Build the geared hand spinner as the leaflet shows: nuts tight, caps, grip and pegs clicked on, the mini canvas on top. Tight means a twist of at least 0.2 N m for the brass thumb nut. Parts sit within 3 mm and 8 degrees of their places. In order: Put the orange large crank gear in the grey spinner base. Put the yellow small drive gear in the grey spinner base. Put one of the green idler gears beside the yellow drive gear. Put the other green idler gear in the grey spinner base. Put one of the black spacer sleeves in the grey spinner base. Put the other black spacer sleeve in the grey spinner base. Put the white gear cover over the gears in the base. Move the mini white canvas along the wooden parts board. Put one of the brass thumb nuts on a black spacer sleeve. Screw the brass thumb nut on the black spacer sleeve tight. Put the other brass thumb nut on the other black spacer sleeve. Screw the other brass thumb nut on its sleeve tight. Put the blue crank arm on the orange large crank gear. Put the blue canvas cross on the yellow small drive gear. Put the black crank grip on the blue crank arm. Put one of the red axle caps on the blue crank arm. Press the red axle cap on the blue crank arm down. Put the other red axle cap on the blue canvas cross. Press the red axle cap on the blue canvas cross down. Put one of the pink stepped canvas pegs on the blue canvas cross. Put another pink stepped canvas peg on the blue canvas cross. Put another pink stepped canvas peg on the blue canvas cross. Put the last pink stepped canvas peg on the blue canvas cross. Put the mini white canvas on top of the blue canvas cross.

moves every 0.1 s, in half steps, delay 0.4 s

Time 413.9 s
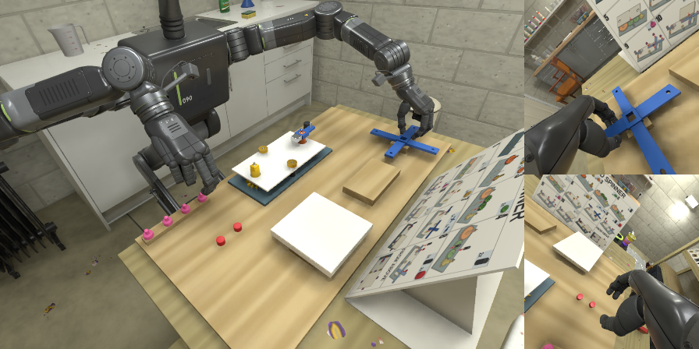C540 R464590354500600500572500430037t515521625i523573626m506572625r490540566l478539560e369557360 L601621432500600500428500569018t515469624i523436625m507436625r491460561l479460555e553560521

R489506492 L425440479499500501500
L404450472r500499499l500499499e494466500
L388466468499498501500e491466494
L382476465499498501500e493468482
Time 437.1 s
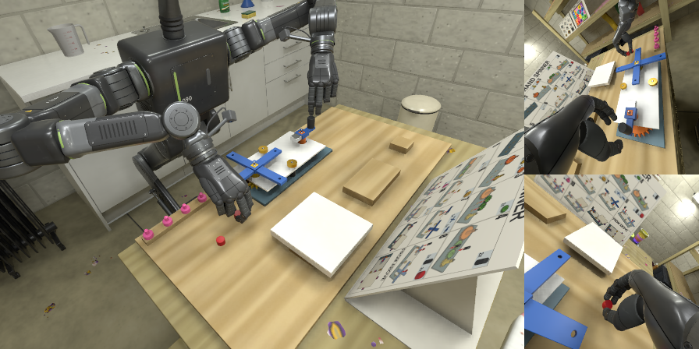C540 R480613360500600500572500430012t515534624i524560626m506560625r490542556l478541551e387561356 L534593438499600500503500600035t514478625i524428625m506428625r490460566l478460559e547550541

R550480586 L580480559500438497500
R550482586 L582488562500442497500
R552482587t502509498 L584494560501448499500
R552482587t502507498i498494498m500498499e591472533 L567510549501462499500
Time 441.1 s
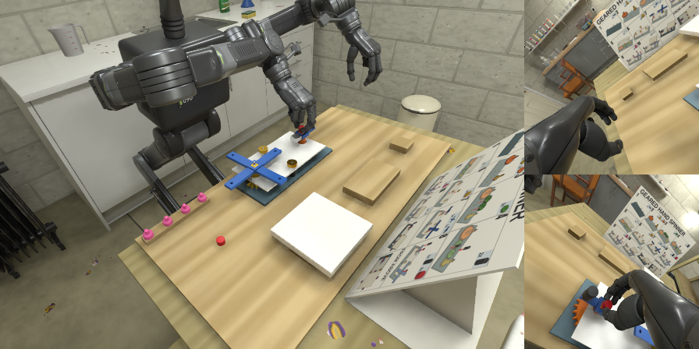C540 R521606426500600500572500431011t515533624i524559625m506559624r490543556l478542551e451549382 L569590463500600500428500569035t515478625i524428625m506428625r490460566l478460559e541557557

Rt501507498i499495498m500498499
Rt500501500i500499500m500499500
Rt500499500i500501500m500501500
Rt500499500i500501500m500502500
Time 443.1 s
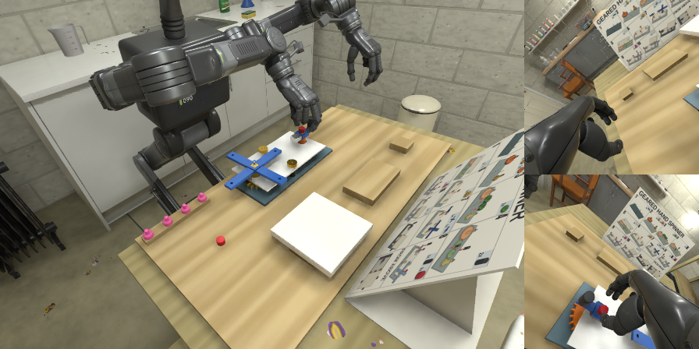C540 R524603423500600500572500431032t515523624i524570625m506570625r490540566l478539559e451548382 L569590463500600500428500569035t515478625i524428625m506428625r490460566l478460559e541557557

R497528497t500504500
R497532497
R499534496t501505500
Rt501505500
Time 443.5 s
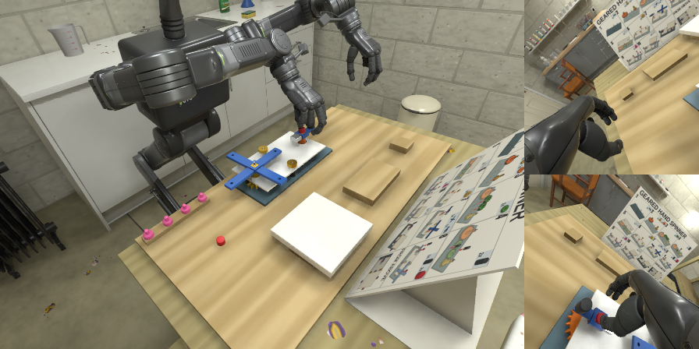C540 R525604422500600501572500431035t515520624i524570625m506570625r490540566l479539560e451549382 L569590463500600500428500569035t515478625i524428625m506428625r490460566l478460559e541557557

Rt502506500
hold
Rt502506500
Rt502507500
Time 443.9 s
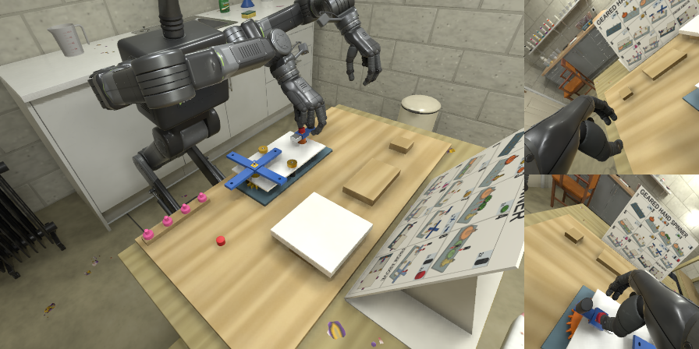C540 R525604422500600502572501431035t514521624i524570625m506570625r490540566l479539560e451550382 L568590464500600500428500569035t515478625i524428625m506428625r490460566l478460559e541557557

hold
R499532496t503508500
R499522496
R499508496
R499502496t503508500
R499498496
R499506496
R497516497t502507499
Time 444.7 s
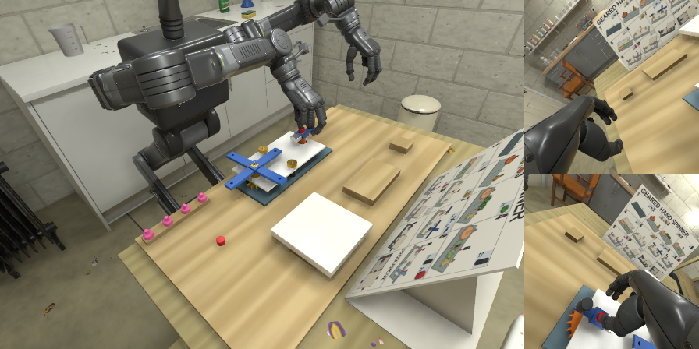C540 R525604422499600502572502431034t515522625i524570625m506570625r490540566l479539560e451550382 L569590463500600500428500569035t515478625i524428625m506428625r490460566l478460559e541557557

R496526499
R497532497t501505499
R499538496t501503500
R501540496t501502500
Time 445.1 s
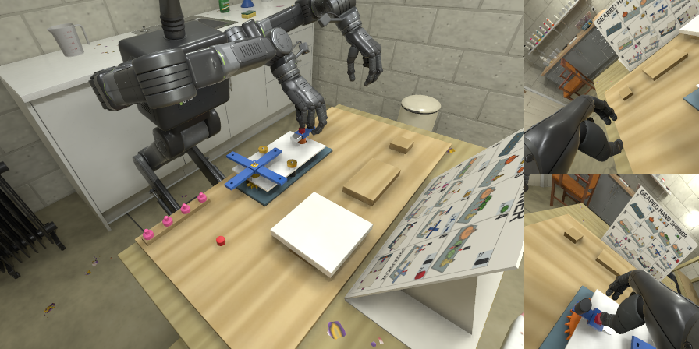C540 R525604422500600501572501431030t516525625i524570625m506570625r490540566l479539560e451549382 L569590463500600500428500569035t515478625i524428625m506428625r490460566l478460559e541557557

R500542494t501501500
hold
Rt501500501
R499540496
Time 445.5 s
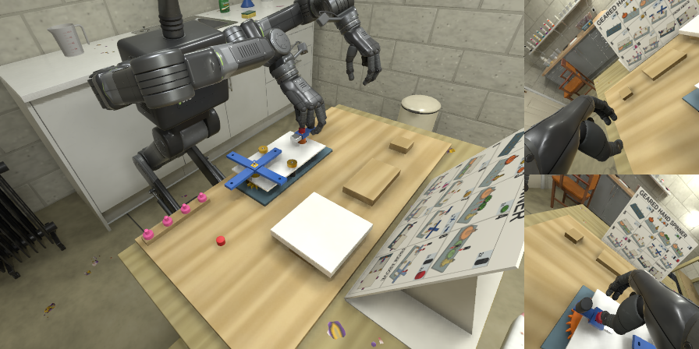C540 R525604422501600502572501431029t515527624i524570625m506570625r490540566l479539560e451550382 L568590464500600500428500569035t515478625i524428625m506428625r490460566l478460559e541557557

Rt501499502
hold
Rt501498502
R497530494t501497502
R496508493
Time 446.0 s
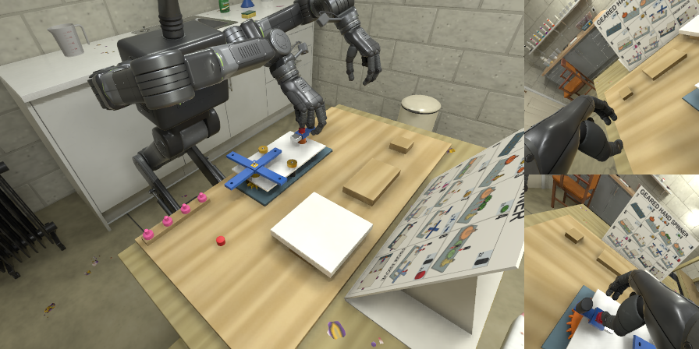C540 R525604422501600502572501431029t515526623i524570625m506570625r490540566l479539560e451550382 L568590464500600500428500569035t515478625i524428625m506428625r490460566l478460559e541557557

R487486482t501496502
R464474454
R440468424
R422480406t499500499
R420496402t499501499
R422510400
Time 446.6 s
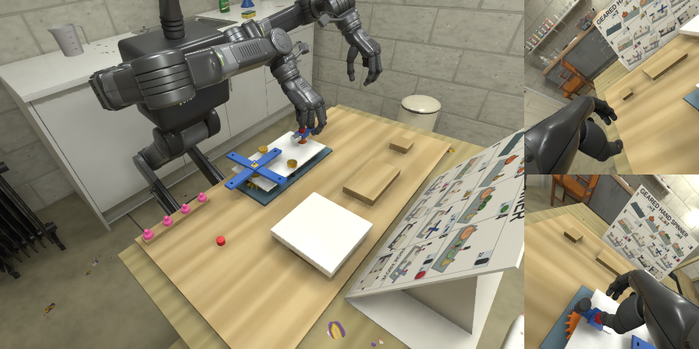C540 R524603420499600501572502431032t517523625i524570625m506570625r490540566l479539560e448548379 L569590463500600500428500569035t515478625i524428625m506428625r490460566l478460559e541557557

R423516402
R422516400
R422516400
R420516399
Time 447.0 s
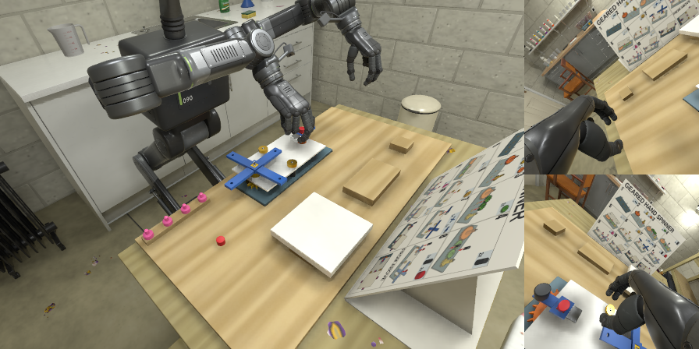C540 R511600403501600500572500431032t516523625i524570625m506570625r490540566l479539560e430549366 L569590463500600500428500569035t515478625i524428625m506428625r490460566l478460559e541557557

R422516400e387524478
R424516400e387522487
R423514402
R422516400
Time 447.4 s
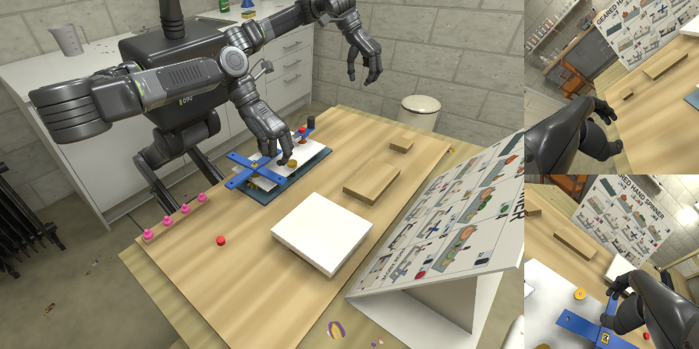C540 R497603384501600500572500431032t515523625i524570625m506570625r490540566l479539560e408554358 L569590463500600500428500569035t515478625i524428625m506428625r490460566l478460559e541557557

R423520402
R427528406
R439534423
R459540448
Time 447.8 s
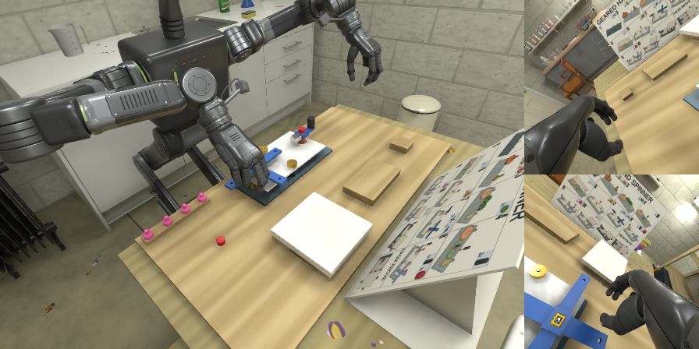C540 R483606365500600500572500431032t515523625i524570625m506570625r490540566l479539560e386559356 L569590463500600500428500569035t515478625i524428625m506428625r490460566l478460559e541557557

R479536473
R491522492
hold
R499500501
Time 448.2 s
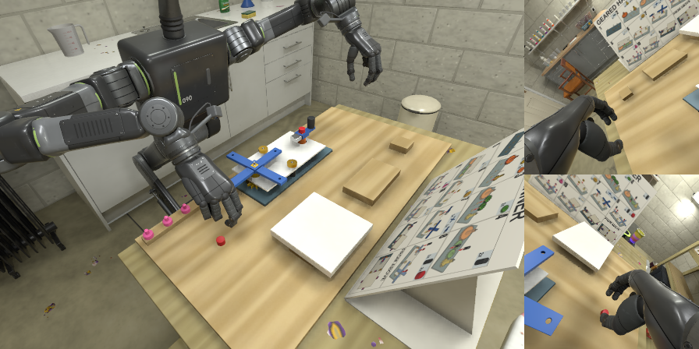C540 R470612348500600500572500431032t515523625i524570625m506570625r490540566l479539560e372565358 L569590463500600500428500569035t515478625i524428625m506428625r490460566l478460559e541557557

hold
hold
hold
hold
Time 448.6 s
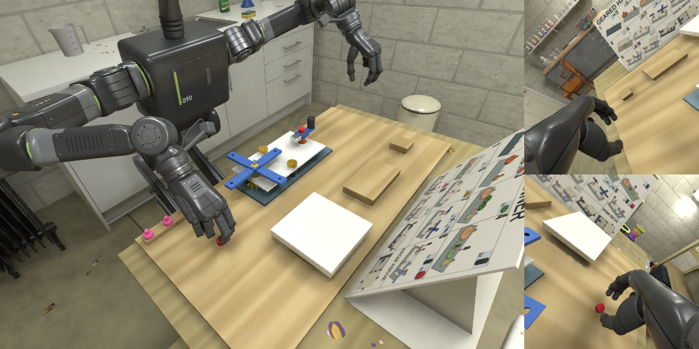C540 R468616346500600500572500431032t515523625i524570625m506570625r490540566l479539560e371566358 L569590463500600500428500569035t515478625i524428625m506428625r490460566l478460559e541557557

R500498503
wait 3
R499518501t500496500i500504500m500504501
R499534501
R499544501m500503500e504506499
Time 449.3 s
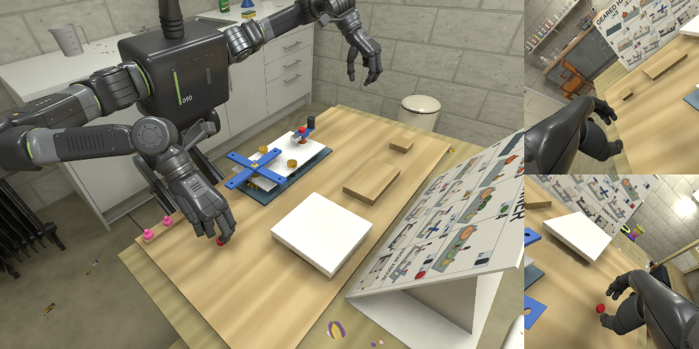C540 R469616346500600500572500431032t515523625i524570625m506570625r490540566l479539560e371566358 L569590463500600500428500569035t515478625i524428625m506428625r490460566l478460559e541557557

R499534501
R499520501
hold
hold
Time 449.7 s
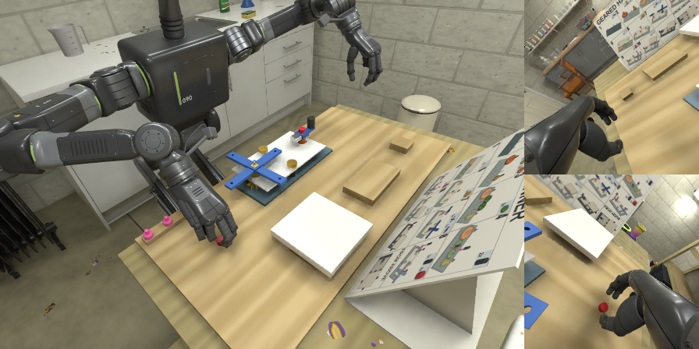C540 R469621347500600500572500431039t515520625i524574625m506574626r490540566l479539560e372567358 L569590463500600500428500569035t515478625i524428625m506428625r490460566l478460559e541557557

hold
Rt500504500i500497500m500498500
Rt500510500i500491500m500492500
Rt500513500i500488500m500488500
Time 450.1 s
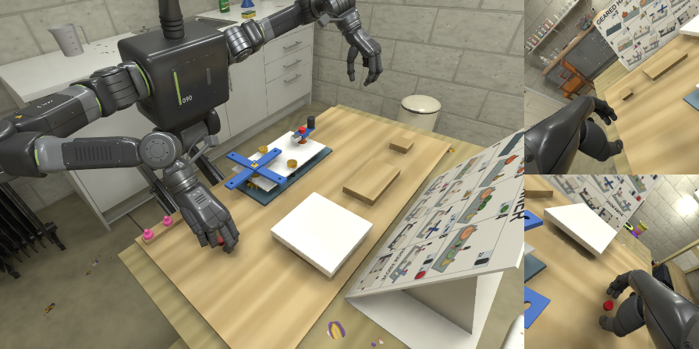C540 R469624347500600500572500431040t515520625i524574625m506574625r490540566l479539560e372568358 L569590463500600500428500569035t515478625i524428625m506428625r490460566l478460559e541557557

Rt500511500i500489500m500488500
Rt500505498i500497499m500498499r500500499
Rt501518494i499491497m500493497r500500498l500500498
Rt502527489i498487495m500488494r500500497
Rt504532485i497483493m499483492r500500497l501500497
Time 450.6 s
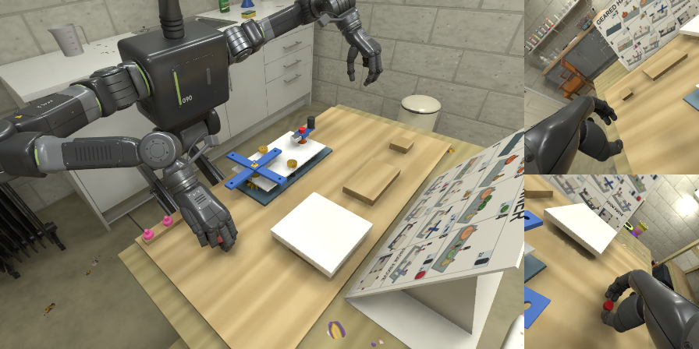C540 R469624347500600500572500431016t515532625i524562626m506563625r490540566l479539560e372568358 L569590463500600500428500569035t515478625i524428625m506428625r490460566l478460559e541557557

Rt504532484i497483493m499481491r500500497
Rt503530485i497485494m499482491r500500497l501501498
Rt503528486i497487495r500500497l500500498
Rt502525488i497489496m499485493r500500497l500500498
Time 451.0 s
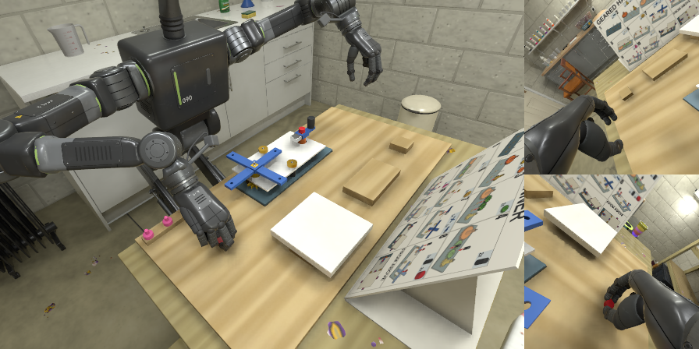C540 R469624347500600500572500431009t516537623i524559624m506563625r490540563l479539557e372568358 L569590463500600500428500569035t515478625i524428625m506428625r490460566l478460559e541557557

R500484503t502521491i497491497m500487495l500500498
R503462508t501518492m500488495r500501497l500501498
R510438524t501516494i498491497l500501498
R519430549499500501500t501514495i498492497m500489496l500501498
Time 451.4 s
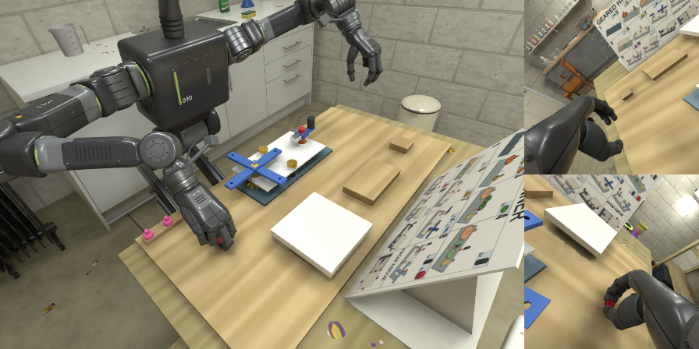C540 R469624347500600500572500431008t516538623i524558624m506563625r490540560l479539555e372568358 L569590463500600500428500569035t515478625i524428625m506428625r490460566l478460559e541557557

R527432569m500488495r500501499
R533442583t501514495i499494498l500501499
R536452589r499501499
R537458593r499501499e574462497
